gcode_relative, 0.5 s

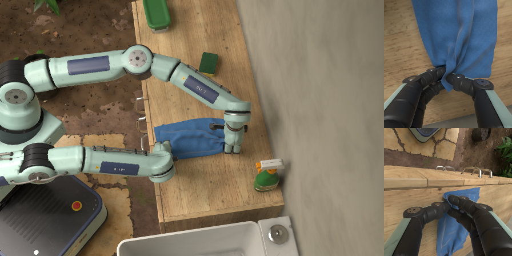R 521 403 848, -28 41 -87, -64 59 49, 0, tips 0 -6 173, 15 9 176, -15 8 176. L 683 589 844, -3 5 -100, -58 81 5, 0, tips 0 6 172, 15 -9 176, -15 -9 176. Camera 1002 -119 2509, -25 36 -90, 81 59 1

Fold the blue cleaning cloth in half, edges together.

T2 G91 G1 X-5.1 Y4.5 Z23.9 A-0.4 B0.3 C0.5 S0.0
